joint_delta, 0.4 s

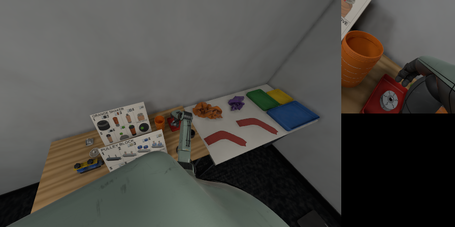R joints -54 19 80 19 -64 -31, 382 545 122, 1 4 -100, 15 99 4, 83, tips 20 5 148, 31 107 150, 8 108 150, -13 49 80. Torso joints 841. Base. Head 61 52. Camera 67 66 965, 30 54 -79, 87 -49 0

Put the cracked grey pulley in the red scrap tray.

R501461603492433522501t500499500i500501500m500501500r500499499 B500500500 E499500
